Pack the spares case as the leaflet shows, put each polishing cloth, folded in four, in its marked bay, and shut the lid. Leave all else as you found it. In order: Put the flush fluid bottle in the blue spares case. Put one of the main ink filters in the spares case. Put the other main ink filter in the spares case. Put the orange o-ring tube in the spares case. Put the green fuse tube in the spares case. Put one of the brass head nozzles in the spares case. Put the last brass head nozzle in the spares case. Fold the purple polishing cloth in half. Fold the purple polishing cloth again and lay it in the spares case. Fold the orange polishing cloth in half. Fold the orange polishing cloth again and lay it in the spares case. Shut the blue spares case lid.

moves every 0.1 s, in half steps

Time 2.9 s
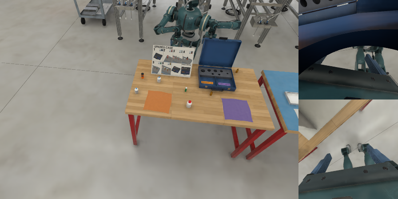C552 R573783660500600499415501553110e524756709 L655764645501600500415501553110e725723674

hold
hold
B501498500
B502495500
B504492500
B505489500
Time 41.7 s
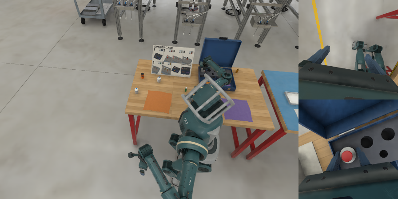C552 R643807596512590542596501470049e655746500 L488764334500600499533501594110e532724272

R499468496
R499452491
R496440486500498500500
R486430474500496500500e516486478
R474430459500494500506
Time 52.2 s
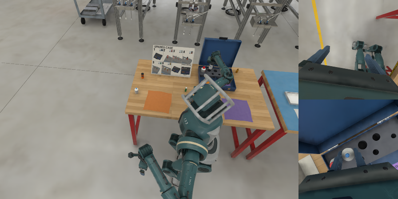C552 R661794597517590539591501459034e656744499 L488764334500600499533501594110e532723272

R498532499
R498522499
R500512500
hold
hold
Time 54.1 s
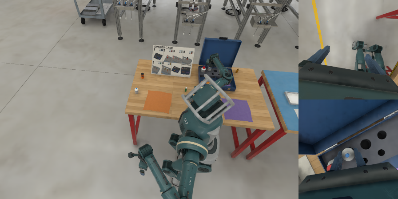C552 R660801597517590540591501459034e655746500 L488764334500600499533501594110e532723272

R500508500
R500512500
R500514500
R500516500
R500516500
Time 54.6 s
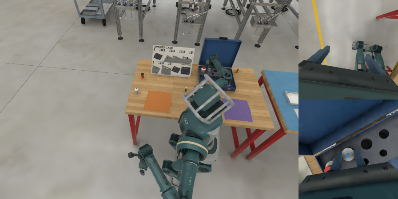C552 R660804597517590540591501459034e655747500 L488764334500600499533501594110e532723272

R498516499
R498514499
R498510499
R500504500
R500500500
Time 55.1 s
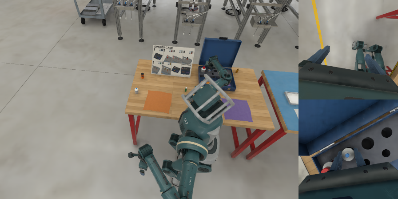C552 R660807597517590540591501459034e655748500 L488764334500600499533501594110e532723272

hold
R500500500502500501514
R500500500502500501508
R500500500500500500500
hold
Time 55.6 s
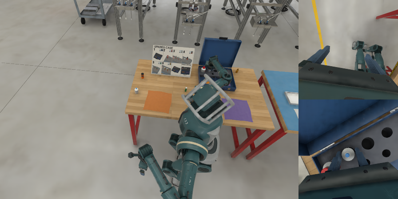C552 R660807597517590540591501459042e655748499 L488764333500600499533501594110e532723272

hold
hold
R499486496
R500468494
R499450491
R496438488
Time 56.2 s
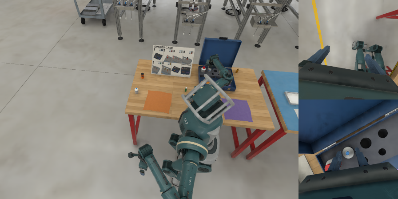C552 R660801596517590540591501459042e656746498 L488764334500600499533501594110e532723272

R485432478500498500500
R468432463500494500505
R447452452500490500500
R432474442500486500500e523498459
R425486437498484499500e522504461
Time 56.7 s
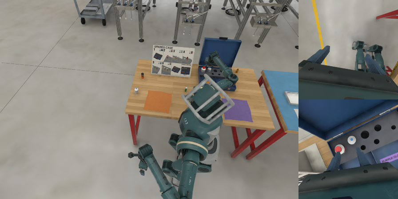C552 R649787586514590542594501466047e662741490 L488764333500600499533501594110e532723272

R423488436498484499500
R423488436500484500500
R422486438499484502503
R422490438497484501500
R420492440497484501500
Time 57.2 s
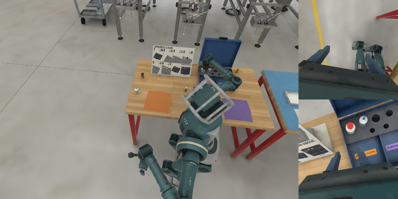C552 R629783569508590543598501480050e666740482 L488764333500600499533501594110e532723272

R416494445499484502500e502502501
R412496450500484500500e495506513
R407498458500482500500
R406500466497480501506
R404502472497480501500
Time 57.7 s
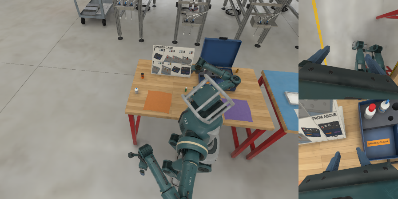C552 R605782556501590544600501495054e664739486 L488764333500600499533501594110e532723272

R402504478500482500500
R401504480500482500497e463502563
R400502482500480500500e456504565
R400502482499480502500e449500565
R400504482500482500500e443498565
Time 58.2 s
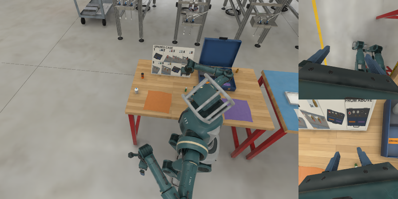C552 R581782551495590543599500511053e653739503 L488764333500600499533501594110e532723272

R400502483500482500500
R402502484500480500500
R400504482499480502500
R401506480499482502504
R401504480500482500500
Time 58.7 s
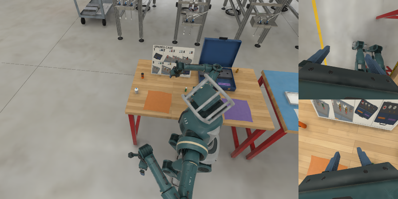C552 R551783546487590541596501529054e634738519 L488764333500600499533501594110e532723272

R402502478500480500500
R399502479500480500500
R399502479499480502500
R401504480499480502500
R401504480502482501500e413502518
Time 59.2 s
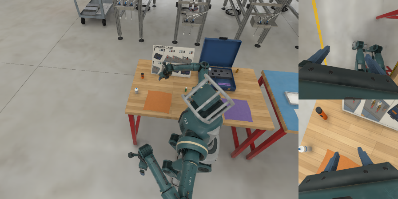C552 R524784540480590538589501546057e610740528 L488764334500600499533501594110e532723272

R401502480502482501503e410500515
R401502480500480500500e412500509
R403502480500480500497e415502501
R403502480499482502497e416502498
R403504480499482502500
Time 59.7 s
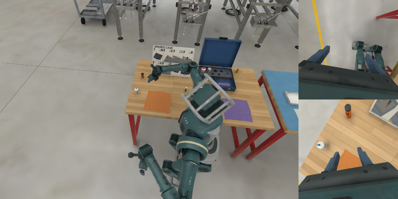C552 R501785534474590534580500559056e586740529 L488764334500600499533501594110e532723272

R403504480502480501500
R403502480502480501500
R405504481499482502500
R409504482499482502500
R417508483500484500500
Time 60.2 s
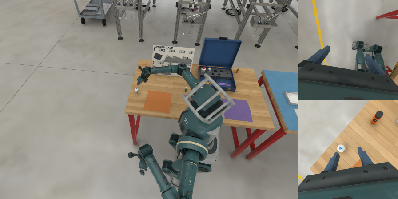C552 R472786528468590529568501573057e564741524 L488764333500600499533501594110e532723272

R436524488502488501500e451504476
R458540492501492503500
R482546498
R496544501
R499534502500500500500
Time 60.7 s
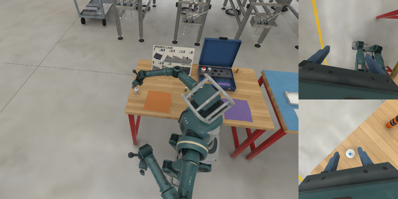C552 R462795526466590527563501578057e556744520 L488764334500600499533501594110e532723272

R500524500
R500512500
hold
hold
hold
R503510499
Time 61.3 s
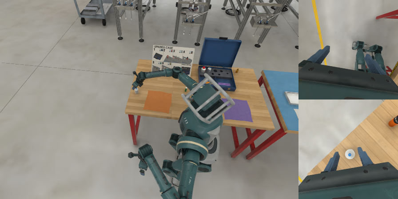C552 R462799526466590527563501578057e556746519 L488764333500600499533501594110e532723272

R503522497
R505532498
R505534498
R505534498
R505528498
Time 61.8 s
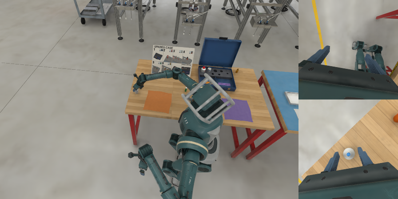C552 R463806526466590527563501578057e557749519 L488764333500600499533501594110e532723272

R505522498
R503516497
R503510499
hold
hold
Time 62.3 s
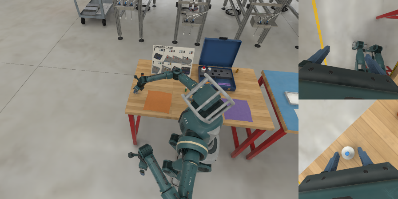C552 R464810525466590527563501578057e558751520 L488764333500600499533501594110e532723272

hold
R500500500500500500494
hold
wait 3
R500500500500500500494
hold
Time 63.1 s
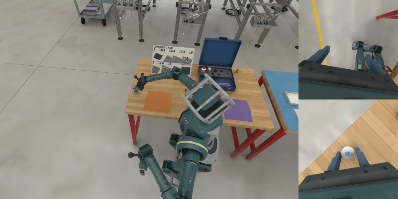C552 R464810525466590527563501578045e558751520 L488764333500600499533501594110e532723272

R500500500500500500494
hold
R500500500500500500494
hold
R500500500500500500494
hold
R500500500500500500494
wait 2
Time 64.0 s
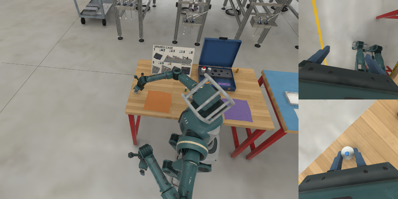C552 R464810525466590527563501578035e558751520 L488764333500600499533501594110e532723272

R500486500
R500470500e501482504
R500450500e502474505
R502438501e501474504
R506422500e504468506
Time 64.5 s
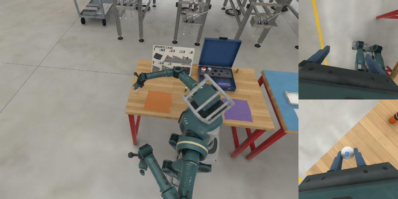C552 R464799525466590527563501578035e558746520 L488764334500600499533501594110e532723272

R514416503
R537422509500506500500
R563442514500514500500
R581468516500518500500
R591486520498518499500
